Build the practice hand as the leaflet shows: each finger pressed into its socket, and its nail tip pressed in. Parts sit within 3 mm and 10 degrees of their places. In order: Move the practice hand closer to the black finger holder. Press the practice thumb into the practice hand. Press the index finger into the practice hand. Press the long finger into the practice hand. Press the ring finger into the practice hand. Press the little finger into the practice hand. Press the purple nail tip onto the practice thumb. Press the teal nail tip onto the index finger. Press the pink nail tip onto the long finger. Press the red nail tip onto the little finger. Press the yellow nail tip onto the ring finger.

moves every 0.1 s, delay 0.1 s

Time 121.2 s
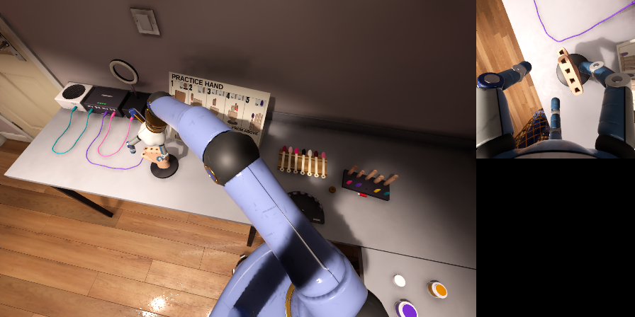C559 R419662359453588502579542544084t500449647i543525646m457525647e498579299 E533559

R501525501
R501523500
R502518500
R501512500
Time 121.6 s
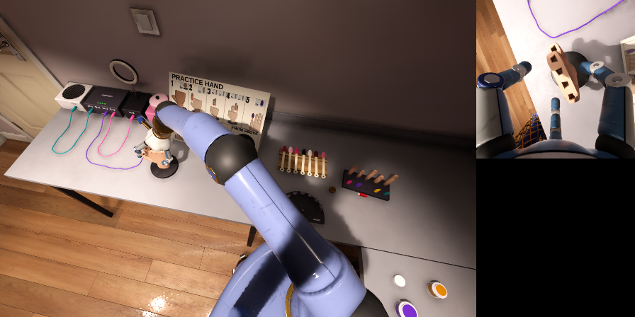C559 R420673360453588502579542544084t500449647i543525646m457525647e498585302 E533559

R500507500
hold
hold
hold
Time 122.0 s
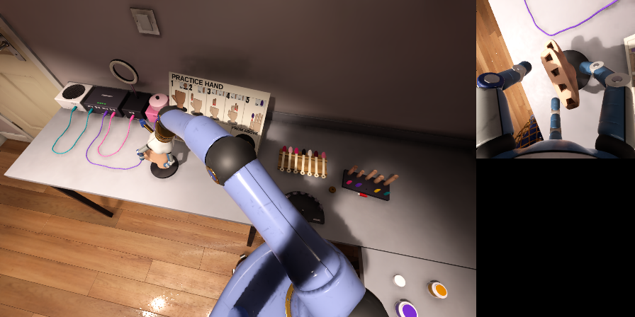C559 R420676360453588502579542544084t500449647i543525646m457525647e497587302 E533559

hold
Rt500505500i496497500m504498500
hold
Rt500505500i496498500m504498500
Rt500505500i496498500m504498500
Rt500505500i496498500m504498500
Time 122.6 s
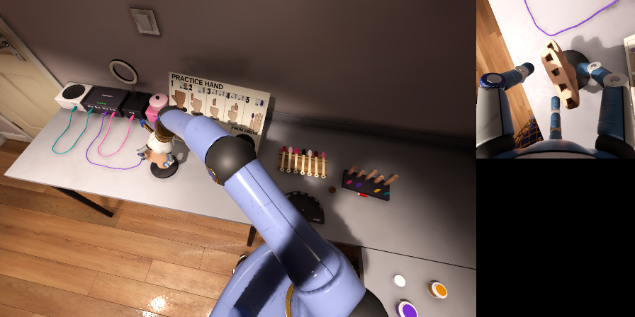C559 R420676360453588502579542544076t500454647i540523646m460523647e497587302 E533559

Rt500505500i496498500m504497500
Rt500505500i496498500m504497500
Rt500506500i496498500m504497500
Rt500506500i496498500m505498500
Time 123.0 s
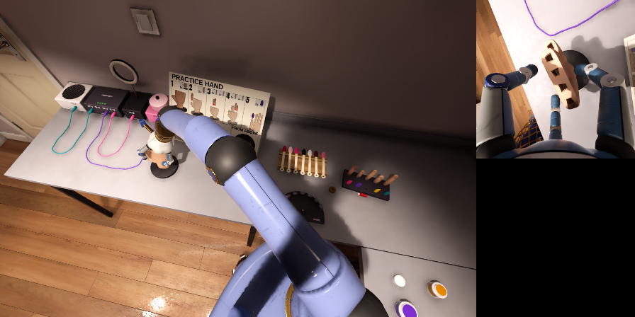C559 R420676360453588502579542544065t500460647i535520646m465520647e497587302 E533559

Rt500506500i496498500m505498500
Rt500506500i496498500m505498500
Rt500506500i496498500m504497500
Rt500506500i496497500m504497500
